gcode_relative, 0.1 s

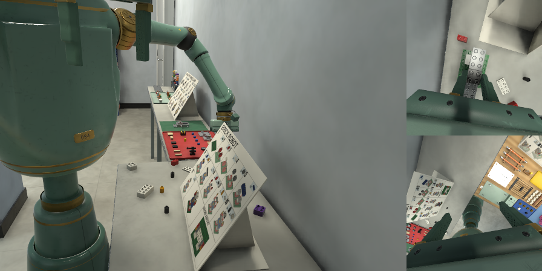R 451 -147 528, 0 0 -100, 0 -100 0, 110. L 280 543 115, 19 -19 -96, -71 -71 0, 31. Base. Camera 797 -432 567, -51 79 -34, 83 55 6

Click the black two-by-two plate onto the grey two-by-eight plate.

T2 G91 G1 X0.1 Y-1.4 Z-2.0 A0.0 B0.0 C0.0 S0.3
